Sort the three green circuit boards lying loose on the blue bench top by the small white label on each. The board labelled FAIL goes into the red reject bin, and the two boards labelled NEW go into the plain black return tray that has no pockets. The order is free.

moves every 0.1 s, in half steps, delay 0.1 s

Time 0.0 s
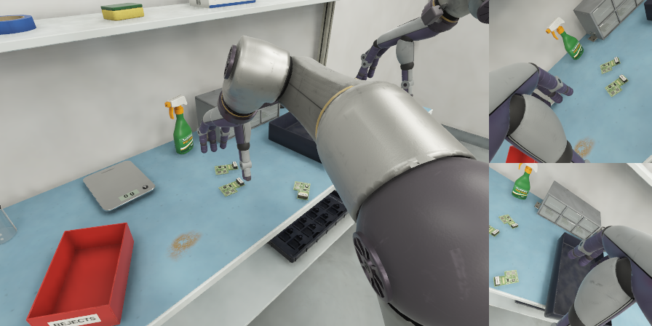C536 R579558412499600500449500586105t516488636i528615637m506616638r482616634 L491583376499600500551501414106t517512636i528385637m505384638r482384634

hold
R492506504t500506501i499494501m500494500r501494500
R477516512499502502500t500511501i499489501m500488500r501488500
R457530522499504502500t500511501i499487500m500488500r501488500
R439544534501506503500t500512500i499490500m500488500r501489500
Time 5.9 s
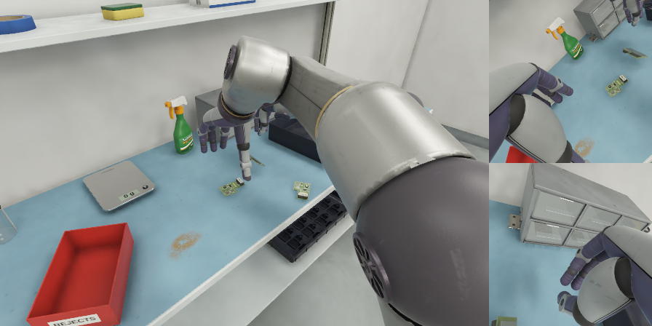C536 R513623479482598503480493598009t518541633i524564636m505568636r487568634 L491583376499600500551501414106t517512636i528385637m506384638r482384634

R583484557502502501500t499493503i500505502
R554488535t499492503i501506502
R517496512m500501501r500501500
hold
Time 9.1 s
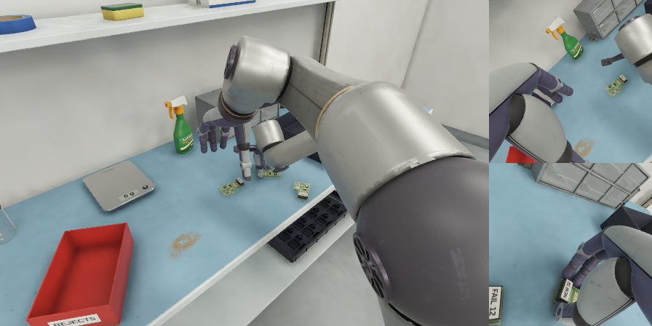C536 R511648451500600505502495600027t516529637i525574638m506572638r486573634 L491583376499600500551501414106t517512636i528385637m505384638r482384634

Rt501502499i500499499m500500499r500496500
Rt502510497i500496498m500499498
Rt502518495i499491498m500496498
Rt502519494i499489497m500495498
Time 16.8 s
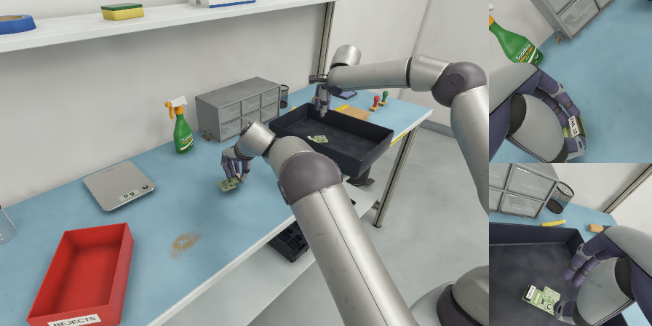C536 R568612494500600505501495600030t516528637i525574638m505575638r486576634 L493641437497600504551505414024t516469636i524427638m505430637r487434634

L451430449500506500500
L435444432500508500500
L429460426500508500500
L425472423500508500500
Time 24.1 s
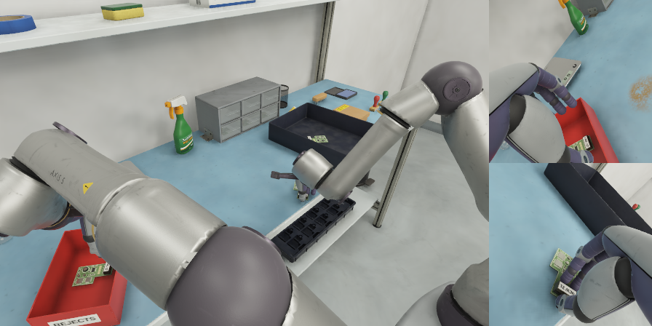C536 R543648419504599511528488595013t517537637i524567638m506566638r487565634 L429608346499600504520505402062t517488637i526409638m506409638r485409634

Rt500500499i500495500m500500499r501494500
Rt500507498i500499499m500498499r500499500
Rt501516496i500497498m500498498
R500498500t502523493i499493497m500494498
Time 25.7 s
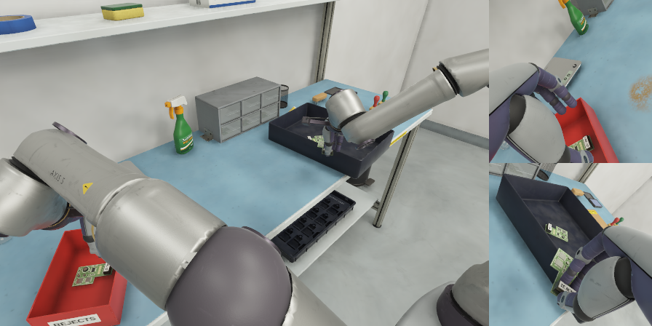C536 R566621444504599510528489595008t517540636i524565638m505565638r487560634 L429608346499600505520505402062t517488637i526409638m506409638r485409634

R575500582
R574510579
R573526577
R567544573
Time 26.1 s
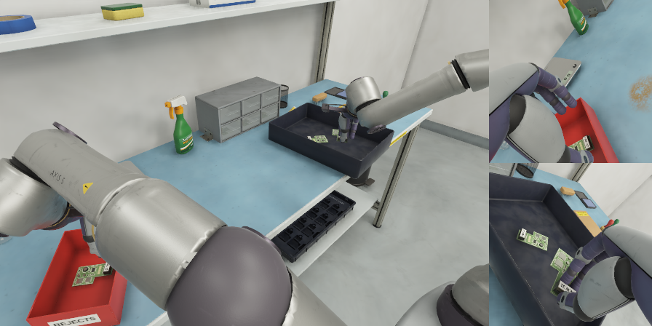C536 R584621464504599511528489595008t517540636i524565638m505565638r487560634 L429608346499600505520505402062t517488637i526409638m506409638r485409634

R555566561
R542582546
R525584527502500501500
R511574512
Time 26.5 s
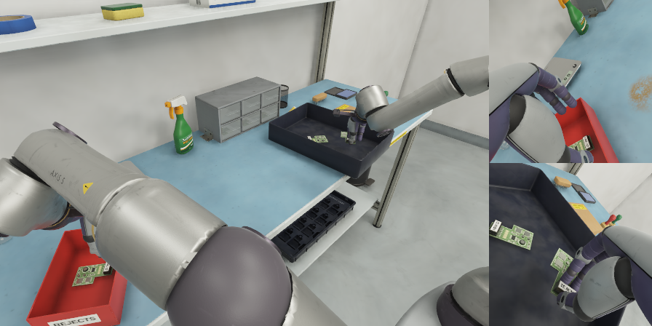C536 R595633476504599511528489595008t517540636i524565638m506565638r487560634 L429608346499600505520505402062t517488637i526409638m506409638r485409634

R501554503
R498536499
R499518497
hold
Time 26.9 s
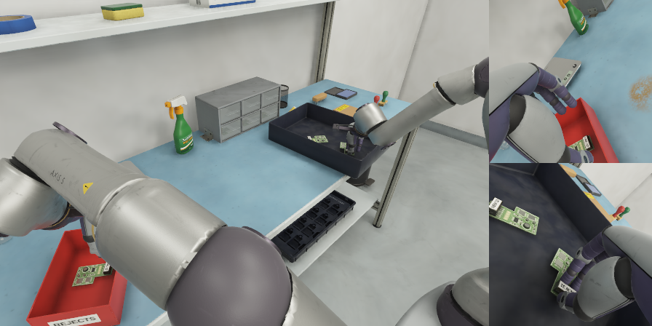C536 R596646477504599511528488595008t517540636i524565638m506565638r487560634 L429608346499600505520505402062t517488637i526409638m505409638r485409634

R500500500
hold
Rt501513496i499491497m500494498
R500498500t500505499i500497499m500498499
Rt500499500i500501500m500501500
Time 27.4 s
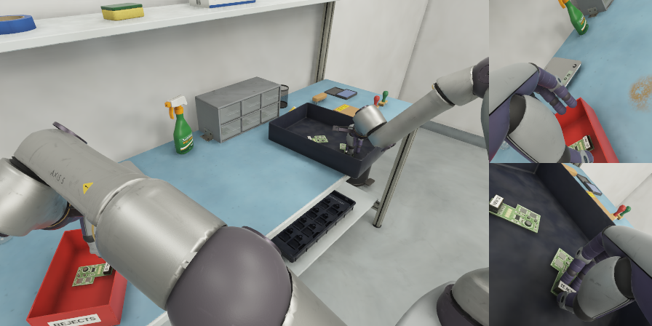C536 R596646477504599511528488595009t517539637i524565638m505566638r487560634 L429608346499600504520505402062t517488637i526409638m505409638r485409634

R500498500t500499500i500502500m500502500r500502500
Rt500499500i500502500m500502500r500503500
Rt500498500i500502500m500502500r500504500
R500496500t500493500i500505500m500505500r499507500
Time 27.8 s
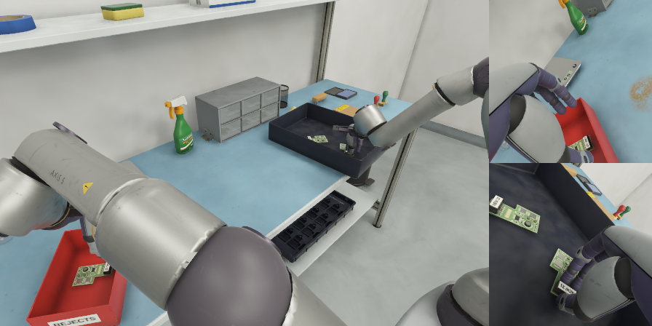C536 R596646477504599511528488595014t516538637i524568638m506568638r487563634 L429608346499600504520505402062t517488637i526409638m506409638r485409634

R500486500t500491500i501507500m500507500r499512500
R500470500i500505500r499509499
R501450498r499507500
R502434494r500502500
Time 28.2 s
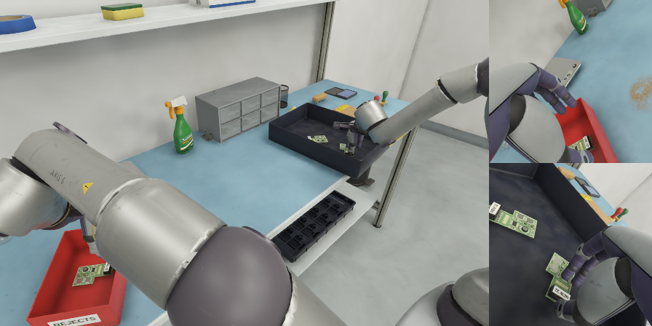C536 R596641477504599512528488595028t516529637i525574638m506575638r486573634 L429608346499600504520505402062t517488637i526409638m505409638r485409634

R504420489t500494500i501506500m500505500r499507500
R506412479t500492500i501508500m500507499r499508500
R508412467
R510418459
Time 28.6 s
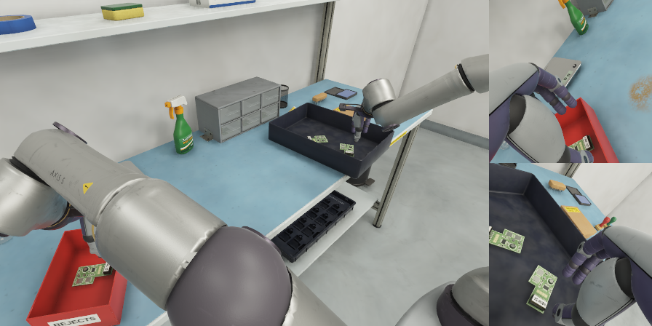C536 R597621473503599512528488595042t516522637i525581638m506581638r485582634 L429608346499600504520505402062t517488637i526409638m506409638r485409634

R515430452m500501500
R515442450
R511458457
R509476471500500500500
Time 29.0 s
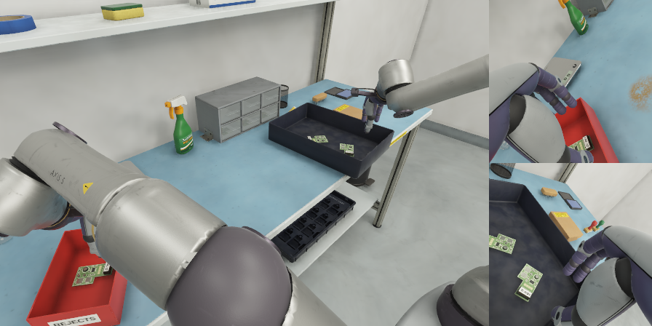C536 R600609463503599512528488595044t516521637i525582638m506582638r485583634 L429608346499600505520505402062t517488637i526409638m505409638r485409634

R505488485
hold
hold
hold
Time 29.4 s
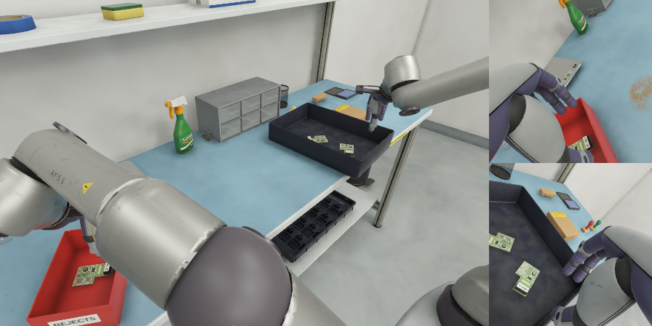C536 R601607460503599512528488595044t516521637i525582638m506582638r485583634 L429608346499600504520505402062t517488637i526409638m505409638r485409634

hold
hold
hold
hold
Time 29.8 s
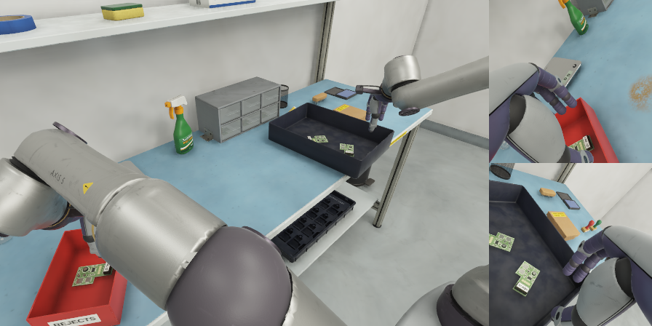C536 R601607461503599512528488595044t516521637i525582638m506582638r485583634 L429608346499600504520505402062t517488637i526409638m505409638r485409634

hold
hold
hold
hold
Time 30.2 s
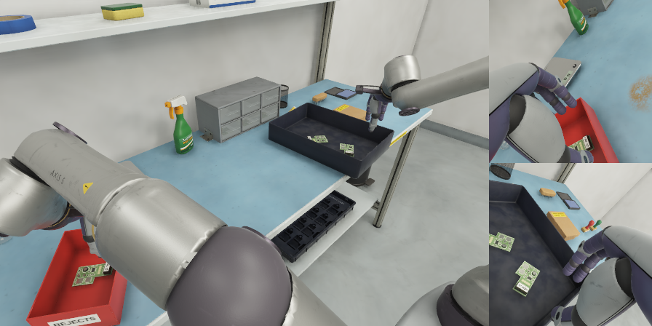C536 R601607461503599512528488595044t516521637i525582638m506582638r485583634 L429608346499600504520505402062t517488637i526409638m505409638r485409634

done
